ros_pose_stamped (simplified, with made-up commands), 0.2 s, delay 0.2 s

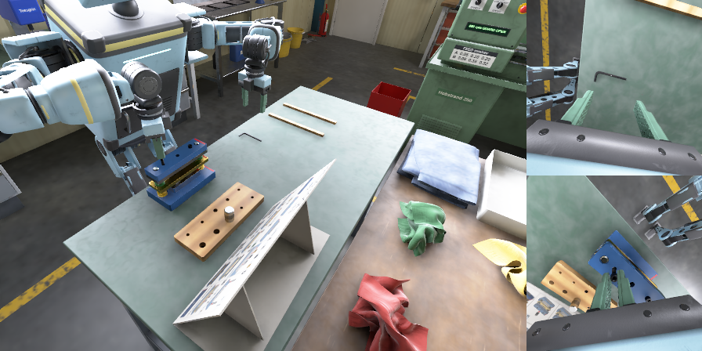R 376 -167 173, 0 0 -100, -87 49 1, 12. L 372 252 152, 0 0 -100, 100 5 0, 70. Base. Camera 975 -494 660, -44 60 -67, 78 62 4
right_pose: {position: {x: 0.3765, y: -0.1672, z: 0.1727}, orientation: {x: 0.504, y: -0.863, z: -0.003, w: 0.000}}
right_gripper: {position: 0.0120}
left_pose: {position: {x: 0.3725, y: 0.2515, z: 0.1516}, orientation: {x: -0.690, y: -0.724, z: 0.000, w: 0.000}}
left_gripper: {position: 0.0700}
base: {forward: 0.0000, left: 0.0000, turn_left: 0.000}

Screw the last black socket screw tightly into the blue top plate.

right_pose: {position: {x: 0.3762, y: -0.1671, z: 0.1629}, orientation: {x: 0.505, y: -0.863, z: -0.003, w: 0.000}}
right_gripper: {position: 0.0001}
left_pose: {position: {x: 0.3726, y: 0.2517, z: 0.1515}, orientation: {x: -0.690, y: -0.724, z: 0.000, w: 0.000}}
